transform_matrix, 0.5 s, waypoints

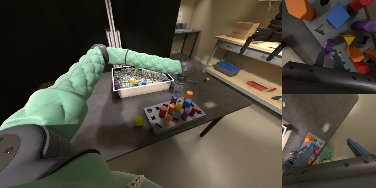R 835 -305 400, 0 0 -100, 0 -100 0, 110. L 691 9 118, 1 0 -100, -100 3 -1, 24. Base. Head 24 42. Camera 141 32 593, 67 31 -68, 41 -91 -1
right matrix: 1.000 0.000 -0.002 0.835 0.000 -1.000 0.000 -0.305 -0.002 0.000 -1.000 0.400; gripper: 0.110
left matrix: -0.031 -0.999 0.007 0.691 -1.000 0.031 0.002 0.009 -0.003 -0.007 -1.000 0.118; gripper: 0.024
base: 0.000 0.000 0.000
head: 0.423 0.736

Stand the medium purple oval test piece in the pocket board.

right matrix: 1.000 0.000 -0.003 0.834 0.000 -1.000 -0.001 -0.305 -0.003 0.001 -1.000 0.399
left matrix: -0.030 -1.000 0.008 0.691 -1.000 0.030 0.002 0.010 -0.002 -0.008 -1.000 0.113; gripper: 0.039
